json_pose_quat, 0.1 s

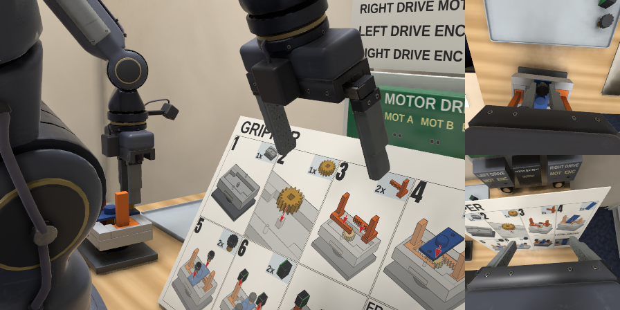R 352 -241 272, 42 0 -91, -1 -100 0, 110. L 378 236 103, 0 0 -100, -5 -100 0, 25. Base. Camera -29 -571 379, 61 76 -22, 79 -62 1
{"right": {"position": [0.352, -0.241, 0.272], "rotation": [0.001, -0.976, 0.003, -0.218], "gripper": 0.110}, "left": {"position": [0.378, 0.236, 0.103], "rotation": [0.001, -1.000, 0.025, -0.001], "gripper": 0.025}, "base": [0.000, 0.000, 0.000]}

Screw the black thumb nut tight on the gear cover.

{"right": {"position": [0.352, -0.240, 0.272]}, "left": {"position": [0.377, 0.236, 0.103], "rotation": [0.001, -0.996, 0.094, 0.000], "gripper": 0.019}}
